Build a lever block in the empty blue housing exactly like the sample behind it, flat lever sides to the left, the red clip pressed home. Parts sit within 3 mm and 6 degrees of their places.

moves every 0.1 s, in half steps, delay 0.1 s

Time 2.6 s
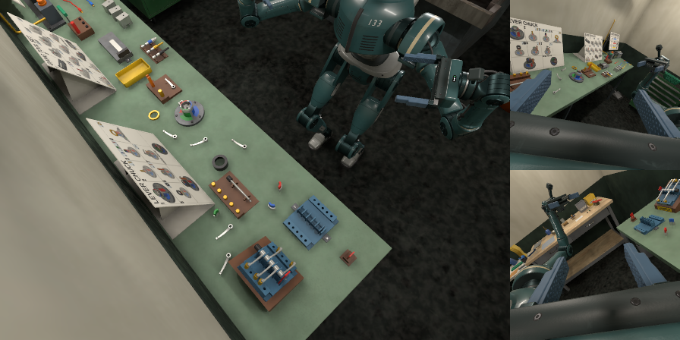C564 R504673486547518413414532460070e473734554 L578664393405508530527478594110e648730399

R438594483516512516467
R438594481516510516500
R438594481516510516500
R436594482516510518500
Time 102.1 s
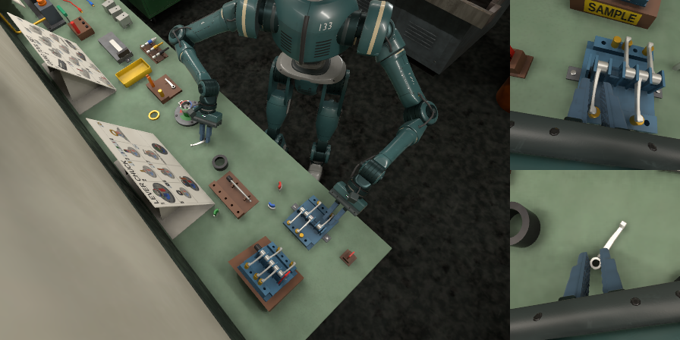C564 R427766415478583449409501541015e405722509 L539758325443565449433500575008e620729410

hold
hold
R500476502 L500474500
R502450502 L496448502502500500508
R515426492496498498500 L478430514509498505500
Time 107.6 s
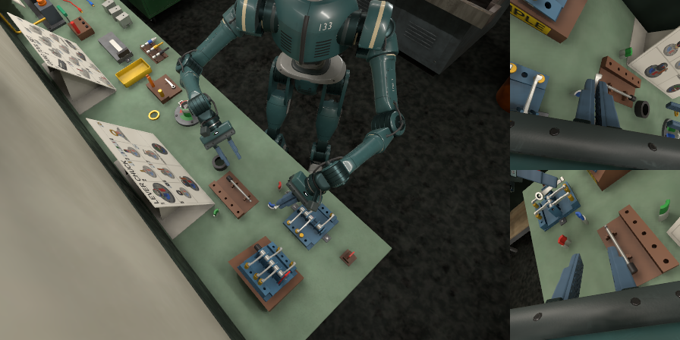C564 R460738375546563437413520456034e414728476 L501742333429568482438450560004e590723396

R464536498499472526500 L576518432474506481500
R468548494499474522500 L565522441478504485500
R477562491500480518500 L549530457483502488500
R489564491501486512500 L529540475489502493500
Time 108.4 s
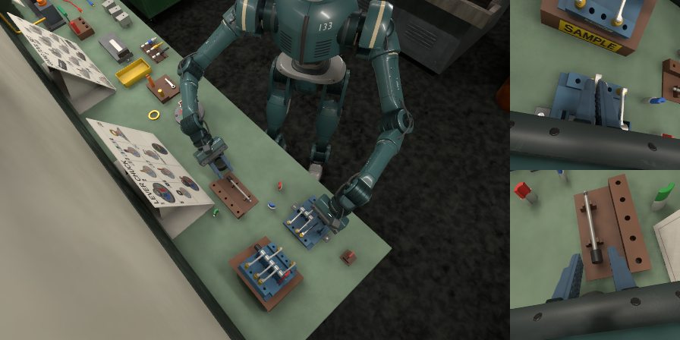C564 R452757372545574450425501434034e416729472 L521753316438573469435476572004e595721396

L500500500
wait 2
R500500500
hold
L500504500
L500508500
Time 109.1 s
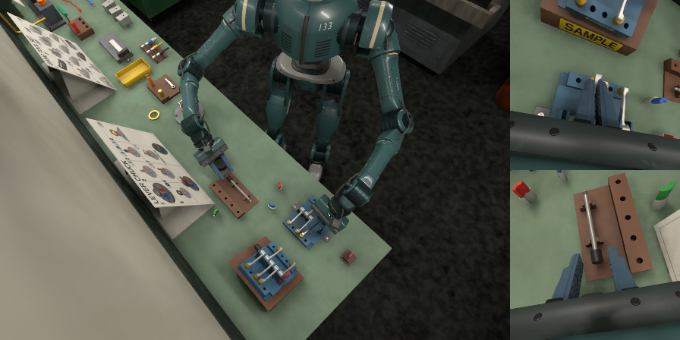C564 R452757372545574449425501434034e416729472 L521753316439573469435476572004e595722396

L502510498
L502508498
L502506498495500495500
L500506500489500491500
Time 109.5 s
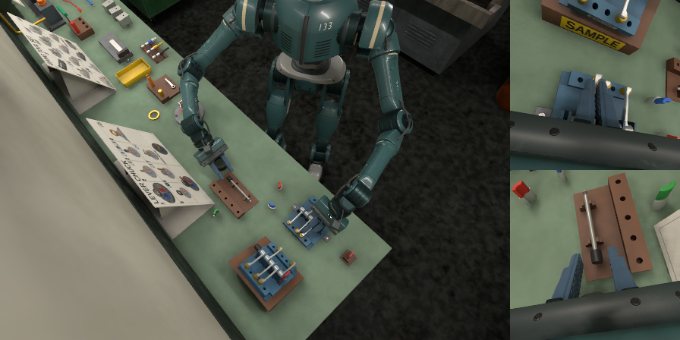C564 R452757372545574449425501434034e416729472 L521755315438573469435476572004e595722397

L500508500484500486500
L500512500482500484500
L500518500482500484500
L500512500486500486500
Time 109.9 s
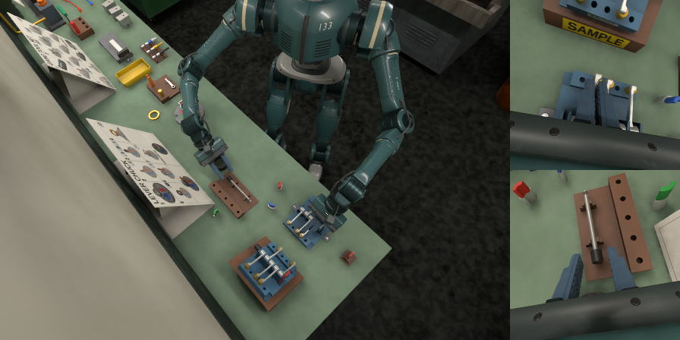C564 R452757372545574449425501434034e416729472 L521756316445574462434489574004e596723397

L502510500491500491500
L502506500495500495500
hold
hold
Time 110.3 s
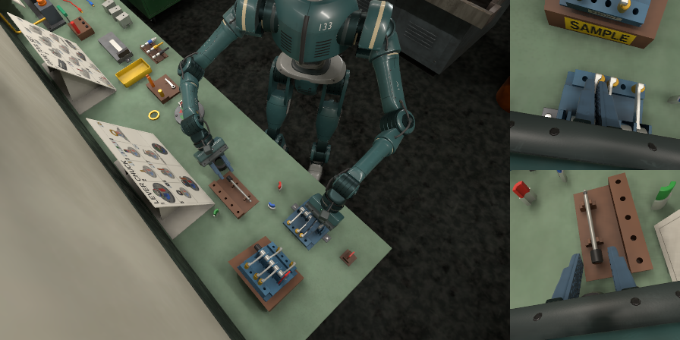C564 R452757372545574449425501434034e416729472 L521758316451575456433500574004e597723398

L500502500502500500514
L500502500500500500505
hold
L500498500500500500500
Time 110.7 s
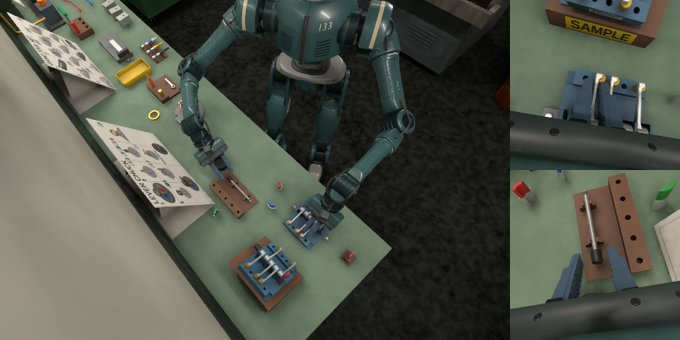C564 R452757372545574449425501434034e416729472 L521758316451575455433500574008e597724398

L500492500
L498472500
L504450496500500500514
L528440487498500502500
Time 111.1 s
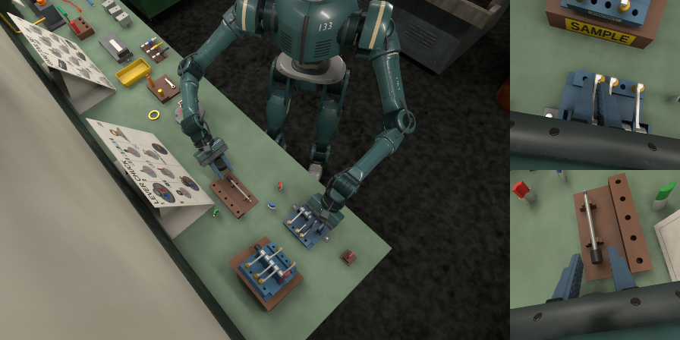C564 R452758372545574449425501434034e416729472 L521756316451575456433500574008e597723397

L557446477496500504500
L583464463495500507500
L594482457493500509500
L600492453493500507500
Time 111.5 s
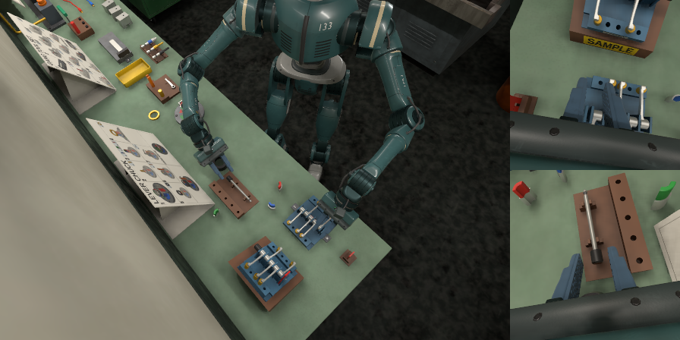C564 R452757372545574449425501434034e416729472 L531745311449572454433500574022e604719397

L596494455493500507500
L590500456493500507500
L571512462493500507500
L538526472
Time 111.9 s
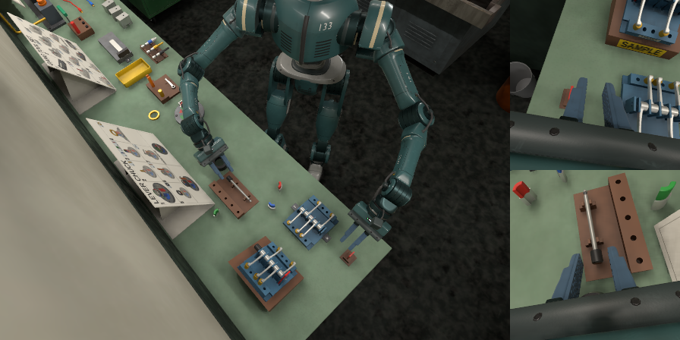C564 R452757372545574449425501434034e416729472 L551744302445567450433500575022e610718399

L506532485
L493522493
hold
hold
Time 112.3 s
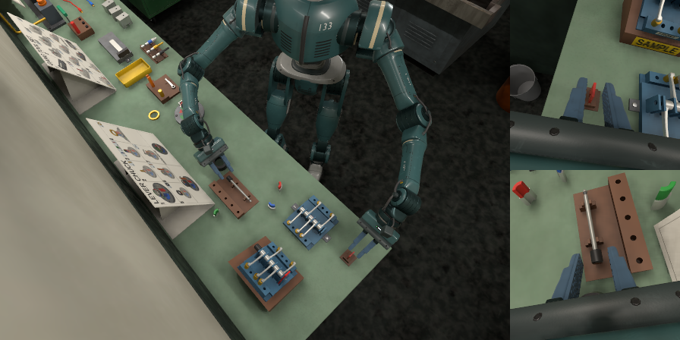C564 R452758372545574449425501434034e416729472 L555749298443565449433500575022e608719399

R500502500500500500496 L500502500500500500494
R502516498 L495510495
R504532496 L489520491
R504538496 L489524491
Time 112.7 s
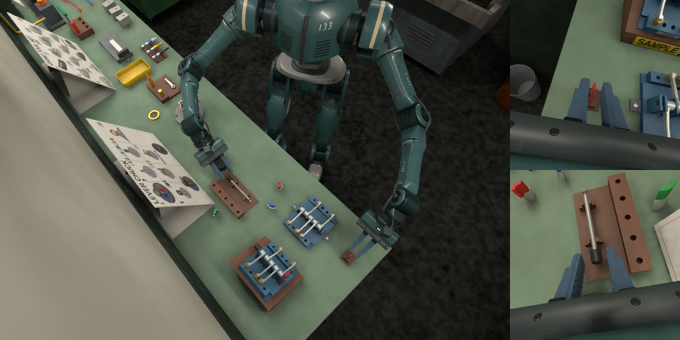C564 R452759372545574449425501434030e416729472 L555750297443565449433500575016e608719398

R502530498 L495524495
R502516500 L500514498
L500506500
hold
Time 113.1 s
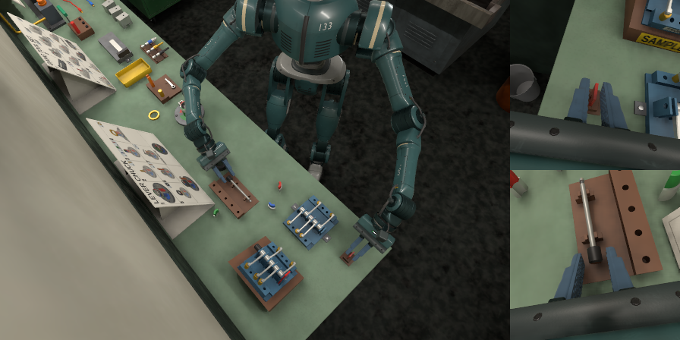C564 R453765372545574449425501434030e418732473 L554755296443565449433500574016e604720398

R498500500500500502470 L500500500500500500484
L500500500
hold
hold
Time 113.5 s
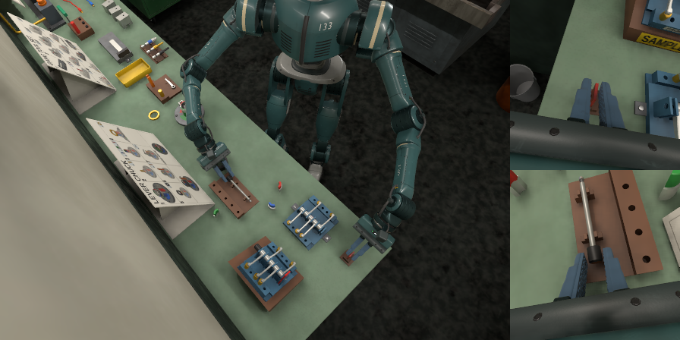C564 R453765372544574449425500434017e418732473 L553755296443565449433500574004e604720398

hold
hold
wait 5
L500500498
hold
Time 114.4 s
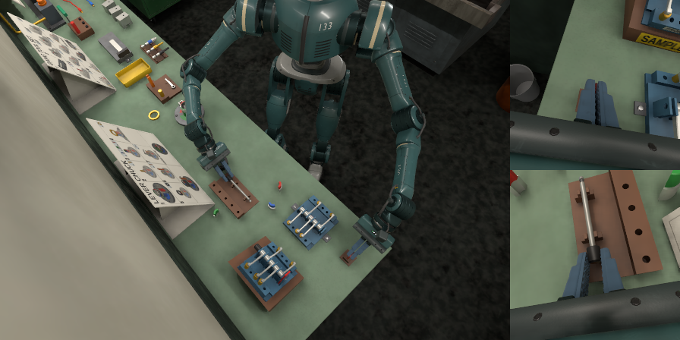C564 R453765372544574449425500434017e418731473 L553755296443565449433500575003e604720398

hold
L502500498
R500496500 L502496498
R500478500 L502478498
R504458500 L502456498
R522442499 L500438500
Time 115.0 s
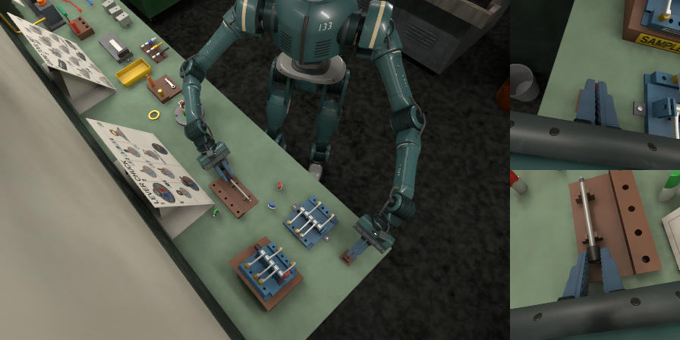C564 R452763372544574449425500434017e417731473 L553753296443565449433500575003e604719397

R543438497 L495434505
R569452494500500498500 L475448527e519498506
R586470492 L452468553
R596490491 L438490565
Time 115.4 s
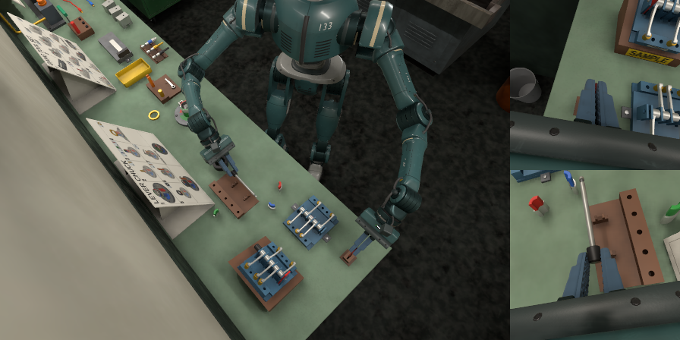C564 R461752371544574449424500434017e418728469 L552741298443565449433500574003e608716397

R595504493 L436500567
R591518493 L443508558
R584526492 L454510547
R570530490 L466510536
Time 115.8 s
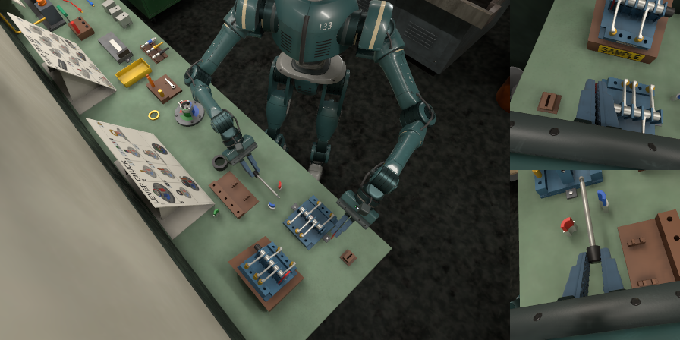C564 R480752369545574449425501434017e424730461 L539740311444565449433501574003e612720401

R554528486 L473510527
R536522482 L484506514
R522520480
R512512487
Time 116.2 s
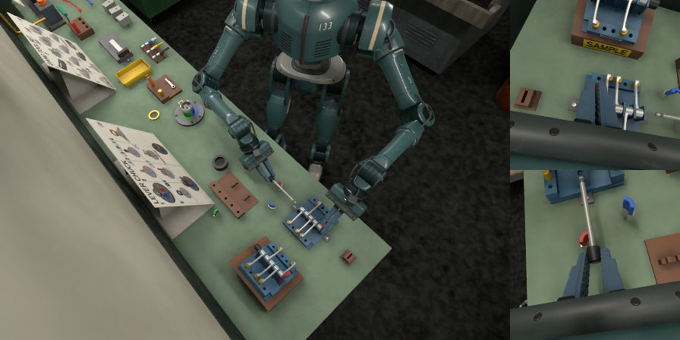C564 R492758366545574449425501434017e431733457 L533742317443565449433500574003e613722402

hold
L500500500
hold
hold
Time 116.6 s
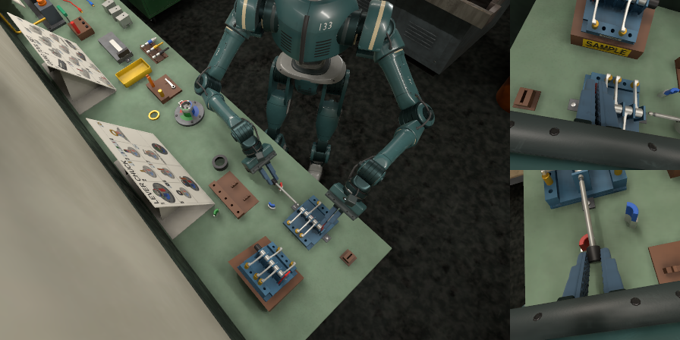C564 R494759365545573448424501434017e433734456 L533742317443565449433500574003e613722402

R502506500
R506506497
R507506495
R507506495
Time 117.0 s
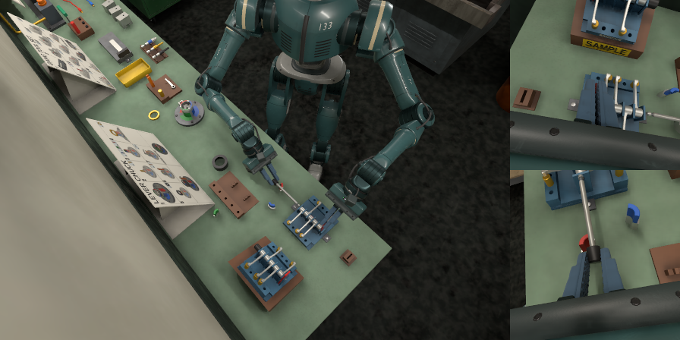C564 R495759364545573449424501434017e433734455 L533742317443565449433500574003e613722402

R505504495
R500500500500500500500
R500502500
hold
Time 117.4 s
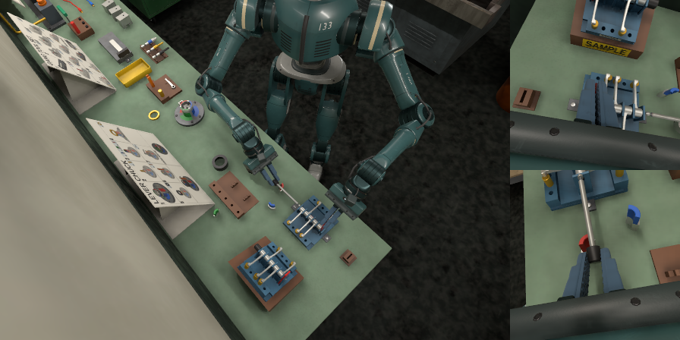C564 R495759364545573449424501434017e434733454 L533742317443565449433500574003e613722402

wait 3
R500504500
R498504504
R495506507502500502500
hold
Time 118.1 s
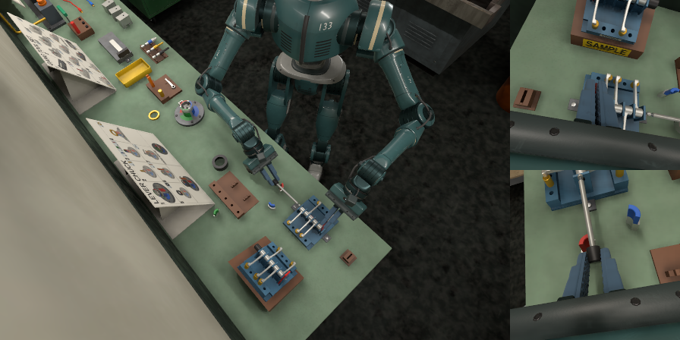C564 R495759364545573448425500434017e434734455 L533742317443565449433500574003e613722402

hold
hold
hold
R498508502
R500512502
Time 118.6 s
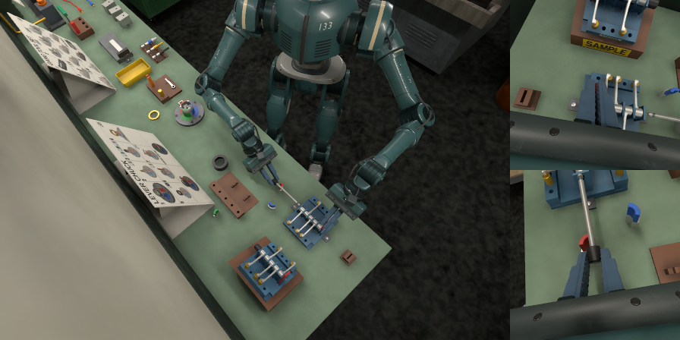C564 R495759365545573448424500434017e433734455 L533742317443565449433500574003e613722402

R502512500
R504510496
R505508495
R505508495
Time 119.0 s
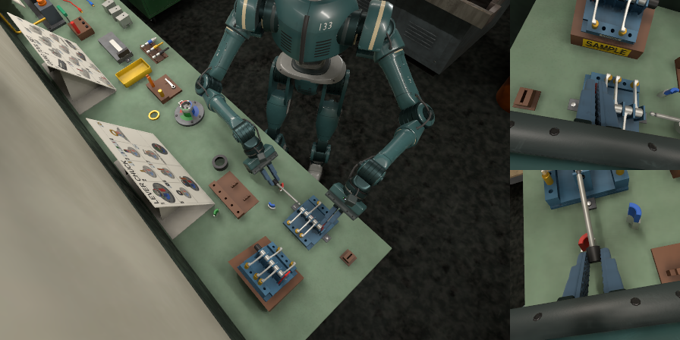C564 R495759364545573448424500434017e434734455 L533742317443565449433500574003e613722402

R502506496
R502506498
R503500494
R505498495
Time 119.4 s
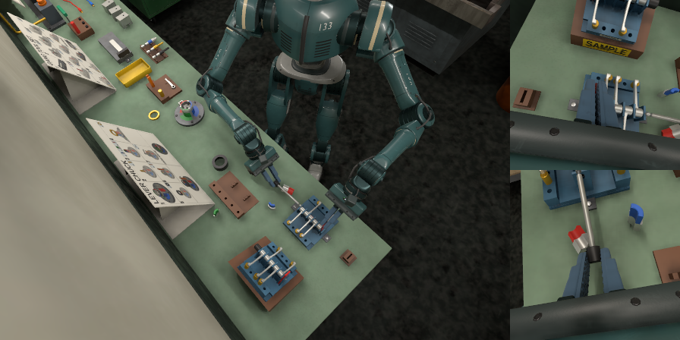C564 R496760363544574449425500434017e435734454 L533742317443565449433500574003e613722402

R505500495
R505500495
R503500494
hold
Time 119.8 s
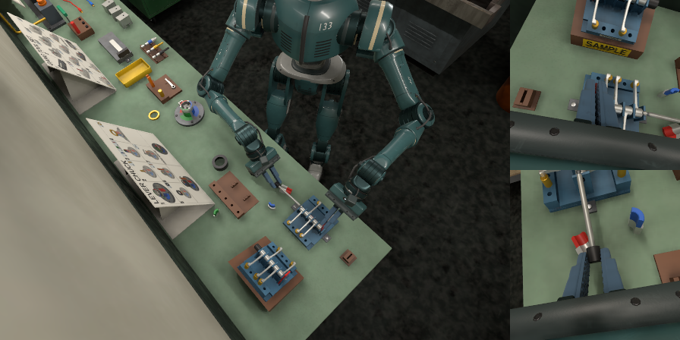C564 R497760362545574449425500434017e436734453 L533742317443565449433500574003e613722402

hold
R500498500
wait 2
R509500491
R518500482
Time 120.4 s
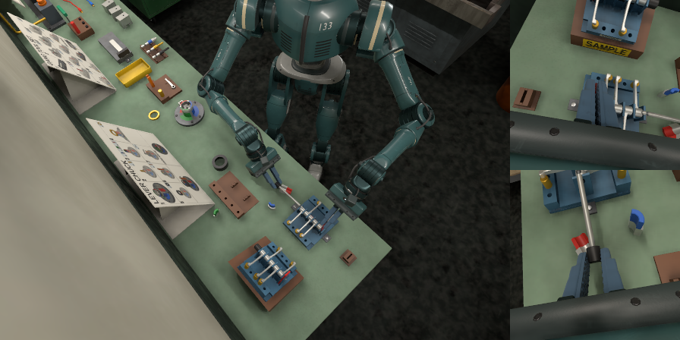C564 R497760362544574449424500434017e436733453 L533742317443565449433500574003e613722402

R523500477
R523502477
R521502476
R521502476
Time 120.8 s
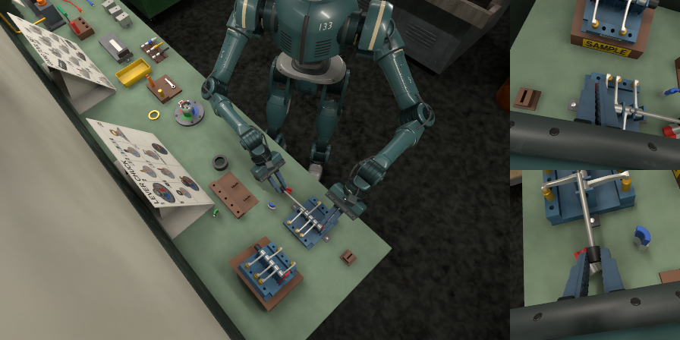C564 R502760357545573449425501434017e441732449 L533742317443565449433500574003e613722402

R521502476
R521502476
R521502476
R521502474
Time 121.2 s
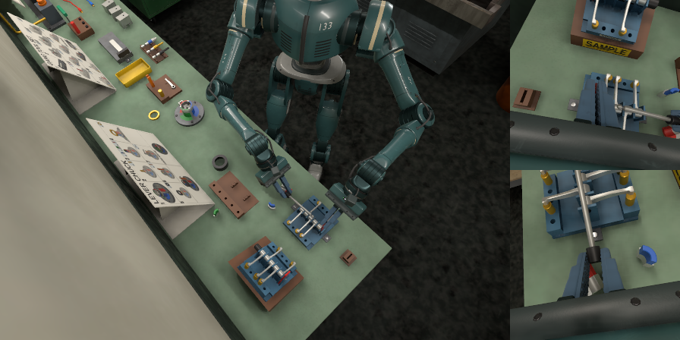C564 R506760352545573449425500434017e446731445 L533742317443565449433500574003e613722402

R521502476
R521502476
R523502477
R523502477
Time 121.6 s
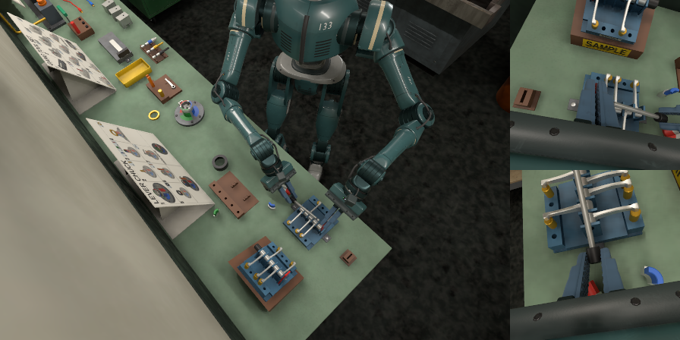C564 R510760347545573449425500434017e451729441 L533742317443565449433500574003e613722402

R518504482
R514504486
R509506489
R509506491
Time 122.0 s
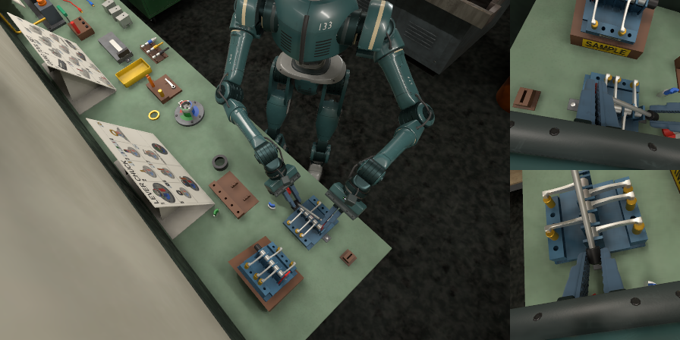C564 R513759344545573449424500434017e456726438 L533741317443565449433500574003e613722402

R509508491
R509508493
hold
R507506495
